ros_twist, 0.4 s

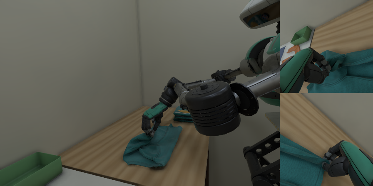R 586 -162 832, 4 0 -100, 100 2 4, 0, tips 16 44 122, 21 58 125, 4 54 125, -13 51 122, -28 53 109. L 515 104 881, 0 0 -100, -89 -45 0, 0, tips 13 -48 121, 21 -53 124, 4 -57 124, -12 -52 122, -28 -54 109. Base. Camera 269 765 1160, 40 -90 -15, -91 -40 -6

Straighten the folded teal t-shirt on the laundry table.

right_twist: {linear: {x: -0.004, y: -0.001, z: -0.011}, angular: {x: 0.00, y: 0.00, z: 0.00}}
right_gripper: {position: 0.000}
right_thumb: {thumb_x: 0.000, thumb_y: 0.000, thumb_z: 0.000}
right_index: {index_x: 0.000, index_y: 0.000, index_z: 0.000}
right_middle: {middle_x: 0.000, middle_y: 0.000, middle_z: 0.000}
right_ring: {ring_x: 0.000, ring_y: 0.000, ring_z: 0.000}
right_little: {little_x: 0.000, little_y: 0.000, little_z: 0.000}
left_twist: {linear: {x: -0.026, y: -0.002, z: -0.049}, angular: {x: 0.01, y: 0.00, z: 0.29}}
left_gripper: {position: 0.000}
left_thumb: {thumb_x: 0.000, thumb_y: 0.000, thumb_z: 0.000}
left_index: {index_x: 0.000, index_y: 0.000, index_z: 0.000}
left_middle: {middle_x: 0.000, middle_y: 0.000, middle_z: 0.000}
left_ring: {ring_x: 0.000, ring_y: 0.000, ring_z: 0.000}
left_little: {little_x: 0.000, little_y: 0.000, little_z: 0.000}
cmd_vel: {linear: {x: 0.000, y: 0.000}, angular: {z: 0.000}}
